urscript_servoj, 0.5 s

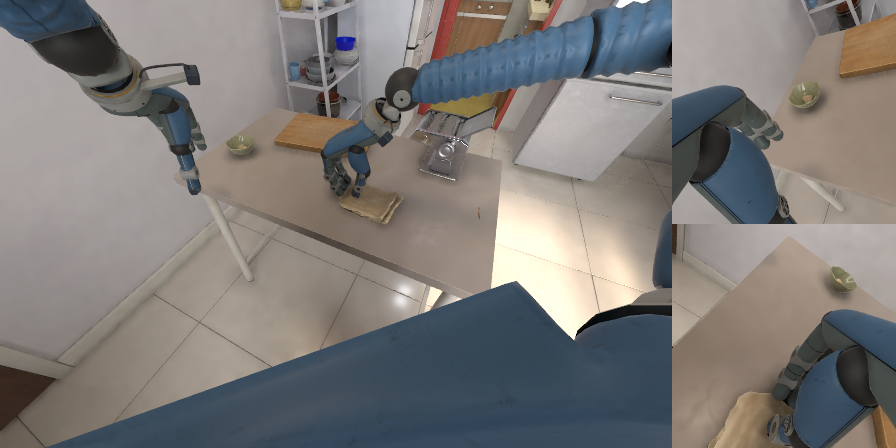R joints 115 52 54 110 -87 -39 11, 639 -244 28, -8 -8 -99, 71 70 -11, 23, tips 26 46 197, 37 95 200, 7 96 200, -22 94 194. L joints 154 -16 4 110 30 -7 -14, 697 136 167, 0 0 -100, -100 0 0, 154, tips 26 17 196, 37 -167 198, 7 -168 200, -22 -169 194. Torso joints 99. Camera 94 -27 521, 63 -21 -75, -32 -95 0
servoj([2.0064, 0.9025, 0.9373, 1.9141, -1.5132, -0.6871, 0.1842]) # right
rq_move(217) # right
set_thumb([0.026, 0.046, 0.197]) # right
set_index([0.037, 0.095, 0.200]) # right
set_middle([0.007, 0.096, 0.200]) # right
set_ring([-0.022, 0.094, 0.194]) # right
servoj([2.6922, -0.2821, 0.0750, 1.9216, 0.5288, -0.1166, -0.2402]) # left
rq_move(0) # left
set_thumb([0.026, 0.017, 0.196]) # left
set_index([0.037, -0.167, 0.198]) # left
set_middle([0.007, -0.168, 0.200]) # left
set_ring([-0.022, -0.169, 0.194]) # left
set_torso([0.099])

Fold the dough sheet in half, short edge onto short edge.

servoj([2.0059, 0.8792, 0.9337, 1.8959, -1.4892, -0.7163, 0.1744]) # right
rq_move(255) # right
set_thumb([0.029, 0.080, 0.187]) # right
set_index([0.037, 0.075, 0.193]) # right
set_middle([0.008, 0.085, 0.195]) # right
set_ring([-0.022, 0.088, 0.194]) # right
